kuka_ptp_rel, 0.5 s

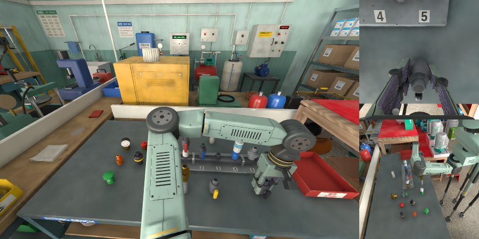R joints -15 105 83 116 73 89 81, 528 -305 40, 0 0 -100, -4 -100 0, 33. Torso joints 614. Base. Camera 245 1 515, 84 1 -54, 2 -100 0

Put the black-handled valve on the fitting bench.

PTP_REL {A1 0.03, A2 -0.38, A3 0.66, A4 0.20, A5 0.63, A6 -0.45, A7 -0.06}
GRIP(23.4)
